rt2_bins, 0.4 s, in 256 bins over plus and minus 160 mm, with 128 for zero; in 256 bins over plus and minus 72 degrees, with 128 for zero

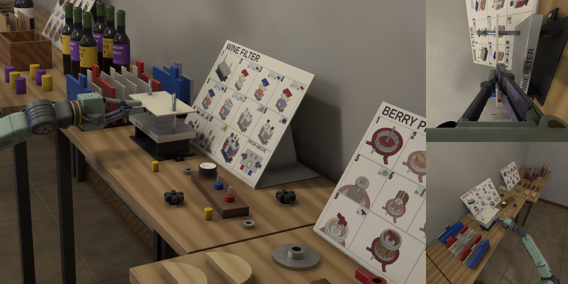R 717 -154 124, 89 45 0, 0 0 -100, 3. Base. Camera 876 -1866 655, 3 94 -34, 100 -2 3

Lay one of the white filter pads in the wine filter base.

0 128 128 94 128 128 128 217 128 128 128
